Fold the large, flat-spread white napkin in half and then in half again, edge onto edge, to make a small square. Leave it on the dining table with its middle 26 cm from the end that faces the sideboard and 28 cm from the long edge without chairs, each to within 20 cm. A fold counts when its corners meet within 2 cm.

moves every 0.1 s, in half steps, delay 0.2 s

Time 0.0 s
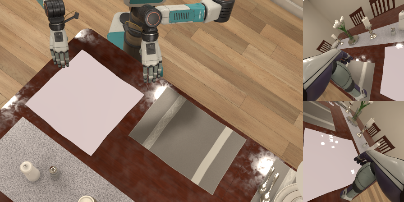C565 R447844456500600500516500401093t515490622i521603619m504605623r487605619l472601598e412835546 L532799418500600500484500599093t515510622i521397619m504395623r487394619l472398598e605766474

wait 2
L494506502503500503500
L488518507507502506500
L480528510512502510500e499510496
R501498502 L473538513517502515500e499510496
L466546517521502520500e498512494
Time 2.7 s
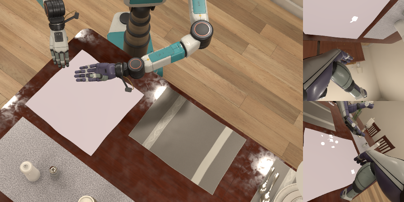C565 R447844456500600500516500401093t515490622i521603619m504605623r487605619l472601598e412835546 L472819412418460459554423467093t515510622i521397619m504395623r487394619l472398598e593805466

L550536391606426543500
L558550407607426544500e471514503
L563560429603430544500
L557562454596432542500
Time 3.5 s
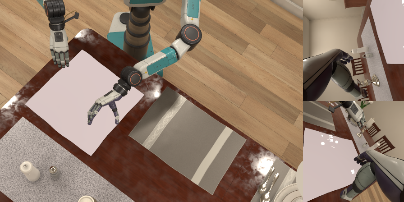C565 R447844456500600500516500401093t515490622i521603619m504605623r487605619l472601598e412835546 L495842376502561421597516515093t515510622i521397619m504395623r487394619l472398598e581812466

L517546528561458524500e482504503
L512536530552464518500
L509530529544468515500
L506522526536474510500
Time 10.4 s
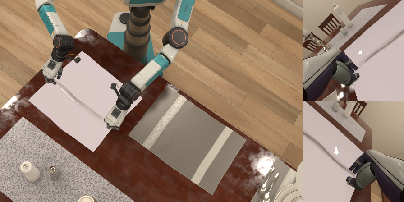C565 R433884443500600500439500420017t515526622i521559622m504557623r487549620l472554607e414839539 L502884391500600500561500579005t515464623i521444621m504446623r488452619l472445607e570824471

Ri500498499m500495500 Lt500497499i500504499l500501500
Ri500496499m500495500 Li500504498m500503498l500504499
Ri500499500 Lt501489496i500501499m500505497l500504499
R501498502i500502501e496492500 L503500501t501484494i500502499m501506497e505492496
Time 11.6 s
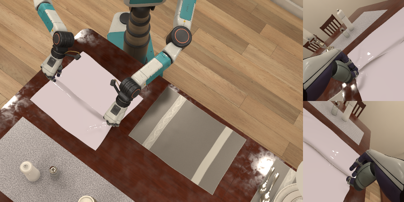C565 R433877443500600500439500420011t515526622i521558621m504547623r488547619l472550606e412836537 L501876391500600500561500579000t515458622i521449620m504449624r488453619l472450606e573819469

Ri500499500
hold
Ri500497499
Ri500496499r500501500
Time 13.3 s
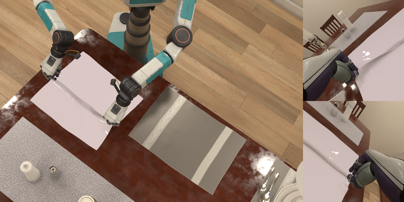C565 R433875442500600500439500420004t515533621i521553620m504551623r488552619l472553607e412836537 L501875391500600500561500579000t515458622i521449620m504450624r488453619l472450606e573819468

Rt500492500i500513502m500514500r500511500l500514501 Lt500517500i500484503m499478502r499477502l498479502
Rt500489500i500511501m500512500r500511499l501512500 Lt499525500i501473503m500476499r499473501l500474500
Rt500489500i500511500m500511500r500512500l500511499 Lt499523500i500481501r500477500
Rt500489500i500511500m500510500r500513500l500511499 Li500489500m501489498r501490498l501491499
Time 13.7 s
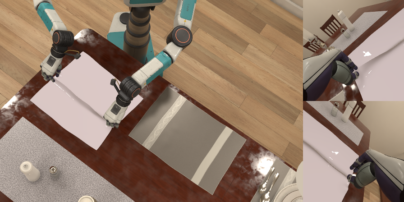C565 R433875442500600500439500420020t515531622i521565623m504565623r487563620l472566608e412836537 L501875391500600500561500579015t516466622i521438623m503436626r486437621l470435608e573819468

Rt500490500i500509500m500509500r500511500l500509499 Lt500505500m500494499r501496499l501495499
Rl500507499 Lr501499499l501497499
hold
Ri500501500
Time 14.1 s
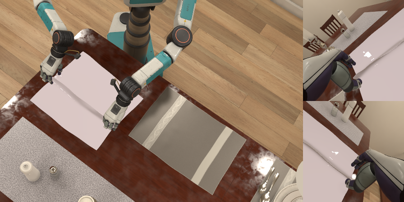C565 R433875442500600500439500420045t515518622i521578623m504578623r487579619l472579607e412836537 L501875391500600500561500579047t515484622i521422623m504421623r487421620l472420607e573819468

Ll501500500
Ll501502501
R501498502 L501498502l501501500
R501498504 L503498503l500499500
R503500503
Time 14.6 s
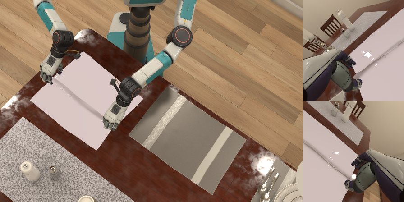C565 R433875442500600500439500420049t515516622i521579623m504579623r487580619l472582606e412836537 L501875391500600500561500579048t515484622i521422623m504421623r488421619l473420607e573819468

R503500503 L503500503
R504502505 L502502506
R504504505 L502504506
R504508505 L503508503
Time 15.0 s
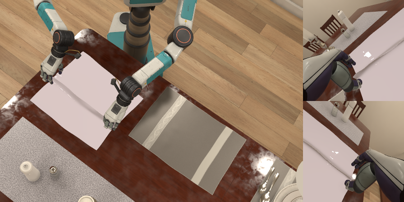C565 R433875443500600500439500420049t515516622i521579623m504579623r487580619l472582606e412836537 L502875391500600500561500579048t515484622i521422623m504421623r488421619l473419607e574819468

R501514504 L503512501
R501518502 L503516501
R501522502 L501518502
R501524502 L501520502
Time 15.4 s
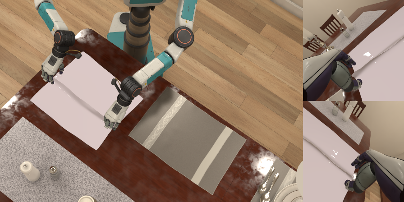C565 R434877444500600500439500420049t515516622i521579623m504579623r487580619l472582606e413837538 L502877392500600500561500579048t515484622i521422623m504421623r488421619l473419607e575820468

R501522502e501500502 L499518503
R500520500 L500516500
R500514500 L500512500
R500510500 L500508500
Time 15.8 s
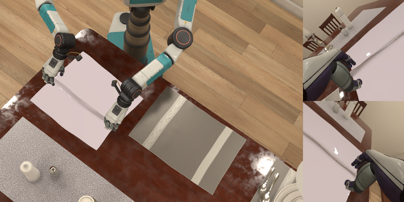C565 R434882444500600500439500420049t515516622i521579623m504579623r487580619l472582606e413838539 L502881392500600500561500579048t515484622i521422623m504421623r488421619l473419607e575822469

hold
hold
L498500501
hold
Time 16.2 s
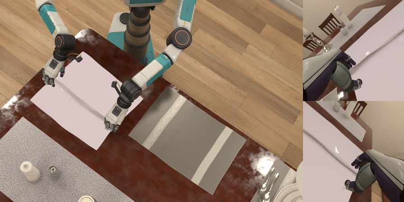C565 R434884444500600500439500420049t515515622i521579623m504579623r487580619l472582606e413838539 L502883392500600500561500579048t515484622i521422623m504421623r488421619l473419607e574823470

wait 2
Rm500501500
L500500500
hold
Rt500500501
Rt500502500i500497500m500498500r500498500l500498500 Lt500498500i500496500m500502500r500502500l500502500
Rt500505500i500495500m500495500r500495500l500495501 Lt500495500i500499500m500505500r500505500l500505501
Ri500495500l500497501 Li500499500l500503501
Ri500495500m500495500r500495500 Lt500496500i500499500m500505500r500505500
Ri500495500m500495500r500495500l500496501 Lt500496500i500499500m500505500r500505500l500504501
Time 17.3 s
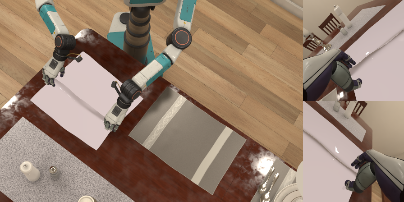C565 R434884444500600500440500420046t515516622i521577623m504578623r487578619l472579607e413838539 L502883392500600500561500579046t515482622i521419623m504423623r488423619l473421607e574823470

Ri500495500m500495500r500495500l501495501 Lt500496500m500505500r500505500l500505501
Rt500504500i500495500m500495500r500495500l501494500 Lt500496500m500505500r500505500l500505500
Rt500505500i500495500m500495500r500495500l500496500 Lt500496500m500505500r500505500l500504500
Ri500495500m500496500r500495500l500496500 Lt500496500m500505500r500505500l500504500
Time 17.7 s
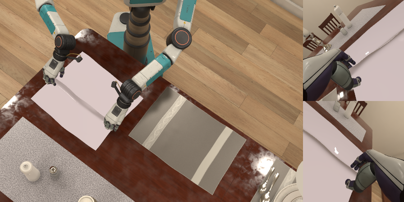C565 R434884444500600500440500420038t515518622i521570623m504571623r487572619l472575608e413838539 L502883392500600500561500579038t515477622i521419623m504430623r488429619l472426608e574823470

Rt500505500i500495500m500495500r500495500l500494500 Lt500495500m500505500r500505500l500506500
Rt501505500i500495499m500496500r500495500l500494500 Lt500495500i500495500m500505500r500505500l500506500
Rt501505500i500495499m500496500r500495500l500495500 Lt500495500m500505500r500505500l500505500
Rt500506500m500495500r500495500l500496500 Lt500495500i500495500m500505500r500505500l500505500
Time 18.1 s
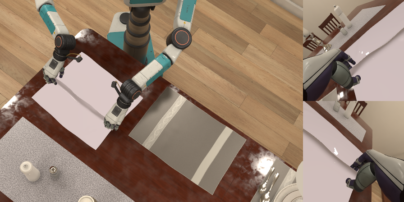C565 R434884444500600500440500420028t514522622i521564623m504566623r487565619l472568608e413838539 L502883392500600500561500579030t515472622i521419623m504436623r488436619l472432608e574823470

Ri500499500r500495500l500496500 Lt500495500i500497500m500505500r500505500l500505500
Rt500506500m500495500r500495500l500496500 Lt500495500i500497500m500505500r500505500l500505500
Rt500506500m500495500r500495500l500496500 Lt500496500m500505500r500505500l500505500
Rt500506500i500497499m500495500r500495500l500495500 Lt500496500m500505500r500505500l500505499
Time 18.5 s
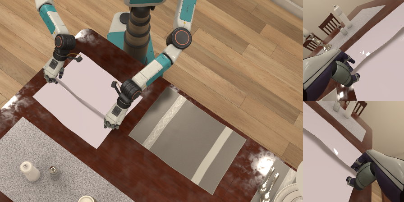C565 R434884444500600500440500420018t515527622i521559622m504560623r487559619l472562608e413838539 L502883392500600500561500579023t515466622i521413623m504442623r488442619l472439608e574823470

Rt500506500i500496499m500495500r500495500l500495499 Lt500496500m500505500r500505500l500505499
Rt501506500m500495500r500495500l500495499 Lt500496500m500505500r500505500
Rt501506500i500502501m500495500r500495500 Lt500495500m500505500l501500500
Rt501507500m500495500l501500500 Lt500495499
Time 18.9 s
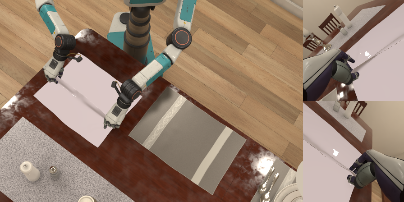C565 R434884444500600500440500420009t514532622i521557621m504554623r487552620l472556607e413838539 L502883392500600500561500579016t515461622i521411623m504448623r488449620l472446607e574823470

Rt500507500i500499500l500501500 Lt500494499
Rt500503499i500496499m500498499 Lt499493499
Ri500496499 Ll500501500
Ri500496499l500501500 Lt500495497i500502500r499490500l500491501
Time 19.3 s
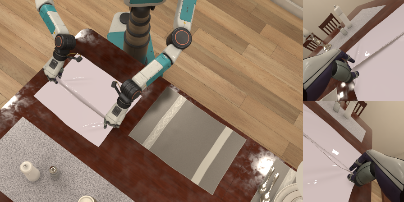C565 R434884444500600500440500420005t515535623i521558622m504551624r487548620l473554607e413838539 L502883392500600500561500579014t516459623i521411623m503450625r488452620l473446607e574823470

Ri500496499l500506501 Lt500491496i500505501m501506497r500486500
Ri500496499 Lt501487494i499506501m501507497
Ri500495498 Lt500488495
Lm501507496
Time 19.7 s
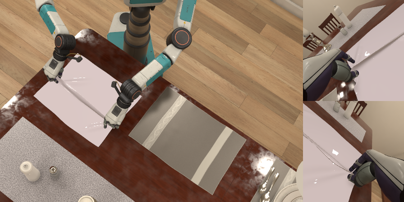C565 R434884444500600500440500420004t515534623i521554621m504551624r487547620l472556607e413838539 L502883392500600500561500579011t516457622i521413623m503449625r487444620l473439608e574823470

Ri500496499 Li500501500
Ri500499500
Ri499505501 Lt498496498
Ri499502500
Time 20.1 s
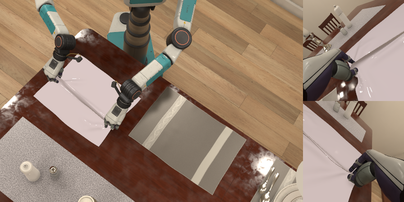C565 R434884444500600500440500420003t515534623i522553620m504551624r487547620l472560608e413838539 L502883392500600500561500579000t519449620i520418624m503451624r488438620l473437608e574823470

Ri500498499 Lm501504498
Ri500498499
Ri500505501
Ri500506502
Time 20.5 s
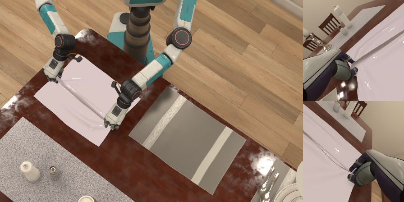C565 R434884444500600500440500420004t515534623i521554621m504551624r487547620l472560608e413838539 L502883392500600500561500579000t519448619i521418624m503452623r488438620l473437608e574823470

hold
hold
Ri500498499
Ri500496499
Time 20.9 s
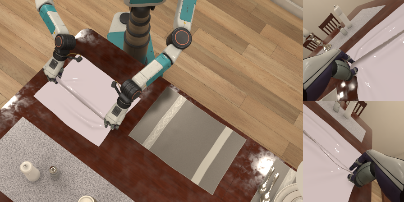C565 R434884444500600500440500420006t515535623i521560622m504551624r487547620l472560608e413838539 L502883392500600500561500579000t519448619i521418624m504452623r488438620l473437608e574823470

Ri500499500
Ri500502500
Ri500502500
Ri500497499
Ri500499500
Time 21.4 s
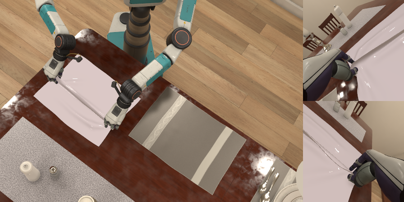C565 R434884444500600500440500420006t515535623i521558622m504551624r487547620l472560608e413838539 L502883392500600500561500579000t519448619i521418624m504452623r488438620l473437608e574823470

Ri500502500
hold
Ri500499499
Ri500496499
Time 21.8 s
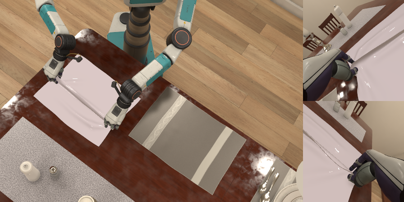C565 R434884444500600500440500420006t515535623i521559622m504551624r487547620l472560608e413838539 L502883392500600500561500579000t519448619i521418624m504452623r488438620l473437608e574823470

Ri499500500
Ri500503501
Ri500502500
Ri500497499
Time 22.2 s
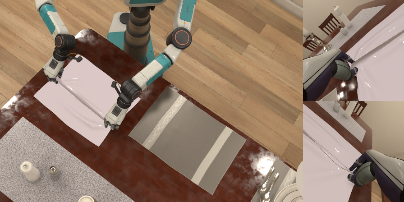C565 R434884444500600500440500420005t515535623i521558622m504551624r487547620l472560608e413838539 L502883392500600500561500579000t519448619i521418624m504452623r488438620l473437608e574823470

Ri500499500
Ri500502500
hold
Ri500499499
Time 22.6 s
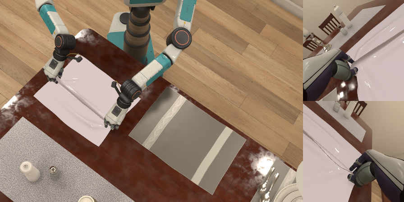C565 R434884444500600500440500420005t515535623i521558622m504551624r487547620l472560608e413838539 L502883392500600500561500579000t519448619i521418624m504452623r488438620l473437608e574823470

Ri500496499
Ri501500500
Ri500503501
Ri500502500
hold
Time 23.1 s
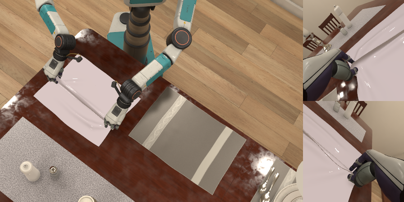C565 R434884444500600500440500420005t515535623i521558622m504551624r487547620l472560608e413838539 L502883392500600500561500579000t519448619i521418624m504452623r488438620l473437608e574823470

hold
R499504503i500502500
Ri500502501
Ri500502501
hold
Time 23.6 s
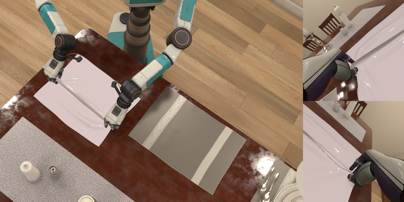C565 R434884444500600500440500420006t515535623i521559622m504551624r487547620l472560608e413838539 L502883392500600500561500579000t519448619i521418624m504452623r488438620l473437608e574823470

Ri500498499
Ri500496499
Ri500498499
Ri500501500
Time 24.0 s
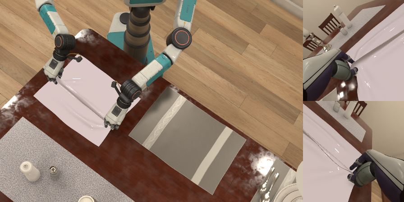C565 R434884444500600500440500420007t515535623i521561622m504551624r487547620l472560608e413838539 L502883392500600500561500579000t519448619i521418624m504452623r488438620l473437608e574823470

hold
Ri500502501
hold
hold
R501502502i500498499 L498498501
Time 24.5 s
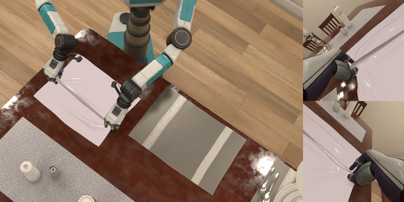C565 R434884444500600500440500420007t515535623i521561622m504551624r487547620l472560608e413838539 L502883392500600500561500579000t519448619i521418624m504452623r488438620l473437608e574823470

Ri500496499
Ri500499500 L500498500
Ri500501500
hold
Ri500498499
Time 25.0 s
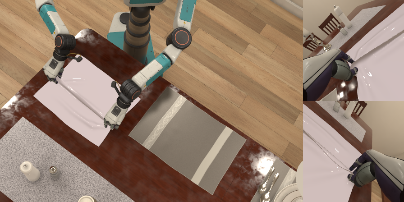C565 R434884444500600500440500420005t515535623i521558622m504551624r487547620l472560608e413838539 L502883392500600500561500579000t519448619i521418624m504452623r488438620l473437608e574823470

Ri500496499
Ri500499500
Ri500502501
Ri500502500
Ri500497499
Ri500501500
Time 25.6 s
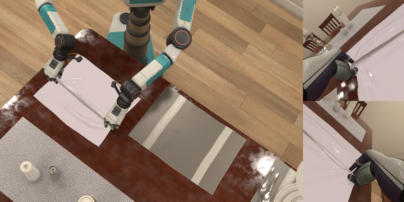C565 R434884444500600500440500420005t515535623i521558622m504551624r487547620l472560608e413838539 L502883392500600500561500579000t519448619i521418624m504452623r488438620l473437608e574823470

hold
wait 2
R499500503 L502498499
Rt501506499i500504501m500497499r500504500
Rt501510497i500502500m501496498
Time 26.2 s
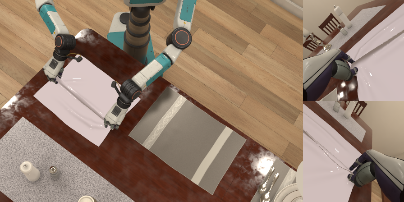C565 R434884444500600500440500420006t515535623i521559622m504551624r487547620l472560608e413838539 L502883392500600500561500579000t519448619i521418624m504452623r488438620l473437608e574823470

Rt501513495i500498499m501495498
L500498500
hold
hold
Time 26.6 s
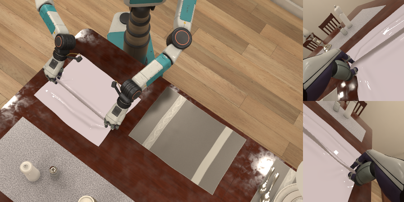C565 R434884444500600500439500420000t516541621i521560622m504550623r487551620l472560608e413839539 L502883392500600500561500579000t519448619i521418624m504452623r488438620l473437608e574823470

Rt500508497
hold
hold
L501498502
hold
L500498500
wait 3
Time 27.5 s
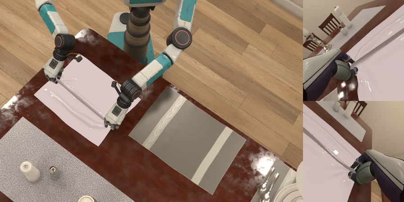C565 R434884444500600500439500420000t516542621i521559621m504551624r487551620l472560608e413838539 L502883392500600500561500579000t519448619i521418624m504452623r488438620l473437608e574823470

hold
R502492499 L498492501
R502484499 L499486503
R504474499 L499478503
R506466498 L499472503
R501460497 L499466503
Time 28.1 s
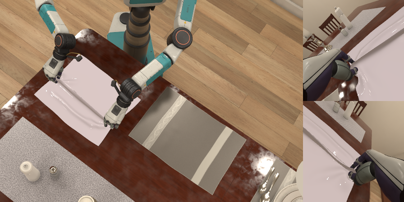C565 R434882444500600500439500420000t516542621i521560622m504551624r487551620l472560608e413838539 L502881392500600500561500579000t519448619i521418624m504452623r488438620l473437608e574822469

R500460500 L499466503
R500474500 L501478502
hold
L500500500
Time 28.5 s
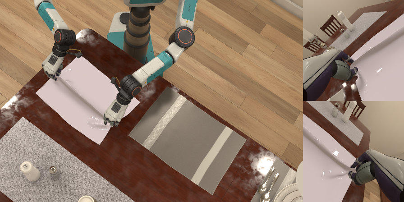C565 R435874444500600500440500420000t517543621i521560622m504551624r487551620l472560608e412836537 L501874393500600500561500579000t519448619i521418624m504452623r488438620l473437608e576819468

hold
R501498502
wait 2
R500484500 L500484500
R502466499e492484490 L501464497e504476494
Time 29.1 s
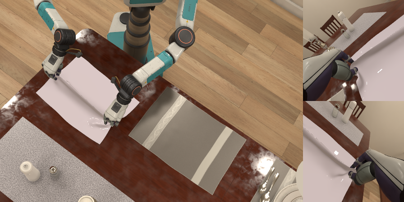C565 R435873443500600500439500420000t517543621i521560622m504551624r487551620l472560608e412836537 L502874393500600500561500579000t519448619i521418624m504452623r488438620l473437608e576819468

R504448494 L504446494e505466492
R506436489 L507436491e505462492
R512428480500498500500 L513428484500498500500e505450492
R514426471498496501500 L520426479500496500500e506446493
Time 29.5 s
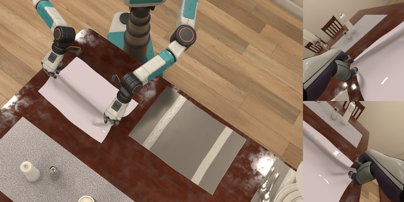C565 R435867443500600500439500420000t517543621i521560622m504551624r487551620l472560608e411833535 L502867392500600500561500579000t519448619i521418624m504452623r488438620l473437608e577815467

R509436456495488504500 L531436486495488504500
R503448445493478505500 L538448498491478505500
R499458441490472506500 L540460508490472506500
R495466442487470505500 L536468516490470506500
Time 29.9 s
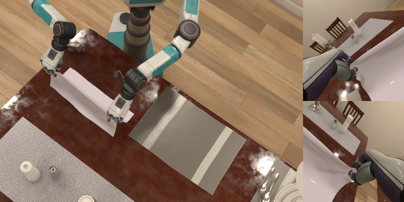C565 R437852436498600498443498418000t517543620i521560622m504551624r487551620l472560608e408823525 L506852389499600498557502582000t519448619i521418624m504452623r488438620l473437608e581805465

R495474442487470505500 L532474522489470504500e550496502
R497478443487470505500 L529478525489470504500e542498503
R497478443486468503500 L523480527489470504500
R498480445486468503500 L521480526489470504500
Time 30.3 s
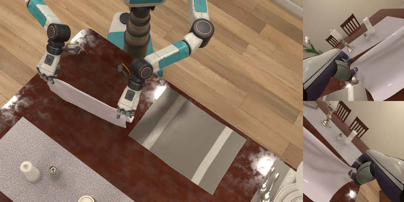C565 R437844422496599490463489408000t517544620i521560622m504551624r487551620l472560608e407816520 L514844391496599489537512592000t519448619i521418624m504452623r488438620l473437608e594802465

R500482449485472501500 L516480526488472502500
R502484454487476501500 L513482523490476502500
R503484464490482502500 L509482518494482500500
R503484475492486501500 L506484515496488500500
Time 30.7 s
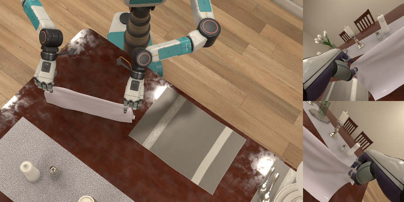C565 R436839410497598480485480403000t517544620i521560622m504551624r487551620l472560608e406809517 L519840397496598478515522596000t519448619i521418624m504452623r488438620l473437608e600801466

L501490508497494499500
R499498498
hold
hold
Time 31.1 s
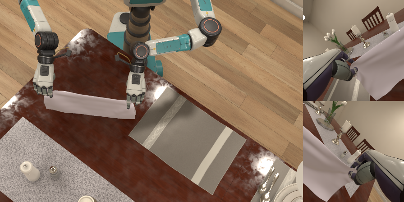C565 R437836404498597475495474403000t517544620i521560622m504551624r487551620l472560608e406803516 L521836399498597474505526596000t519448619i521418624m504452623r488438620l473437608e600799466

hold
hold
hold
hold
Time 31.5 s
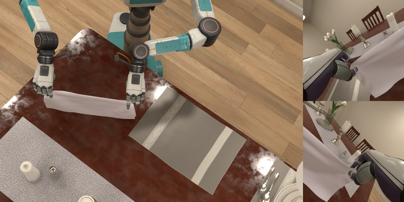C565 R437836404499597474495474404000t517544620i521560622m504551624r487551620l472560608e406803516 L520836399499597474505526596000t519448619i521418624m504452623r488438620l473437608e600799466

hold
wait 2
R499490492 L500490494
R500482483 L500482483
R499482475 L500482472
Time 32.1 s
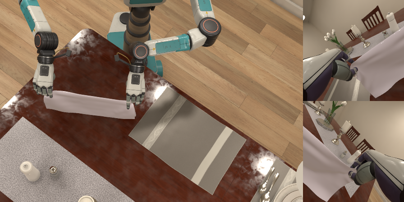C565 R437837404499597474495474404000t517544620i521560622m504551624r487551620l472560608e406803516 L520837399499597474505526596000t519448619i521418624m504452623r488438620l473437608e600799466

R497490471 L500490472
R499502492 L500502494e496496500
R502514521 L499514520e511500502
R501516536 L501514536
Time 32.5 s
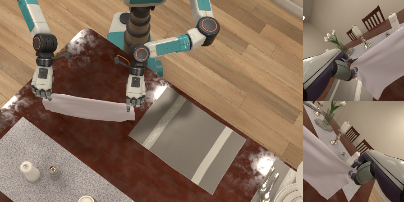C565 R436834398498597474495474403000t517544620i521560622m504551624r487551620l472560608e408787511 L520834394499597475505526597000t519448619i521418624m504452623r488438620l473437608e598798466

R504514537e494616528 L502514540
R505510536e502602527 L504512537
R503510542e506584528 L502510540
R501512540 L502510540
